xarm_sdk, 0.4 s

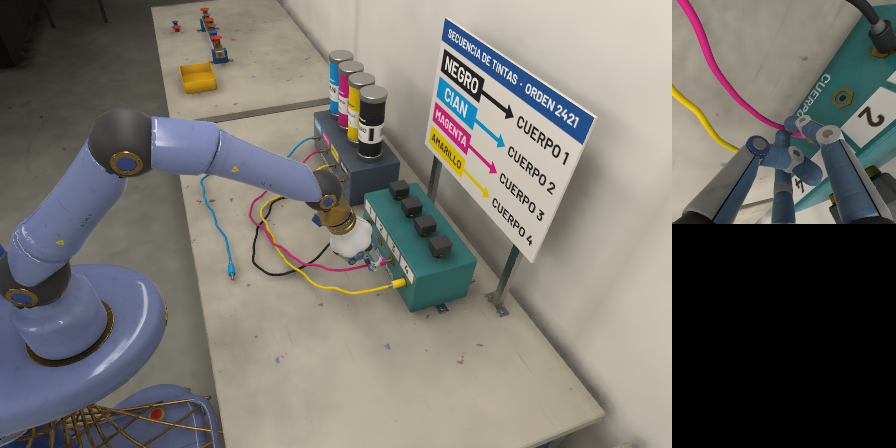R 671 -52 928, 40 0 -91, 91 0 40, 16, tips 0 28 100, 10 4 148, -9 4 147. Camera 376 -669 1673, 25 69 -68, 94 -33 1
arm.set_servo_cartesian([670.7, -51.7, 927.9, 156.1, -0.1, 89.7])
arm.set_gripper_position(96)
arm.move_thumb(0.0, 28.1, 99.7)
arm.move_index(9.6, 3.7, 147.6)
arm.move_middle(-9.1, 3.5, 147.4)

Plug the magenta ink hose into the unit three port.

arm.set_servo_cartesian([677.8, -54.8, 929.0, 156.0, -0.1, 89.7])
arm.set_gripper_position(73)
arm.move_index(-5.7, 1.2, 139.8)
arm.move_middle(8.1, 2.4, 138.9)
